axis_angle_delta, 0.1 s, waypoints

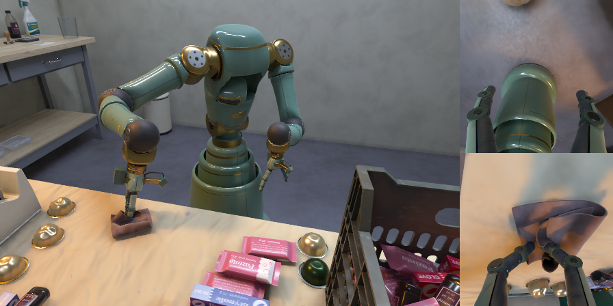R 409 -481 752, 10 -33 -94, 98 -12 14, 3, tips 0 -7 96, 0 7 97. L 355 -38 643, 0 0 -100, 0 -100 0, 83, tips 0 50 96, 0 -49 97. Camera 932 -548 1165, -75 45 -48, 51 86 1

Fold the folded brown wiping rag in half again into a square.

right position: 1.6 -0.1 -0.2; rotation: 0.19 0.97 -0.15 4.3; gripper: 5.4; thumb: 0.0 -2.9 0.0; index: 0.0 2.3 -0.1
left position: 0.0 0.0 0.1; rotation: -0.76 -0.64 0.08 0.1
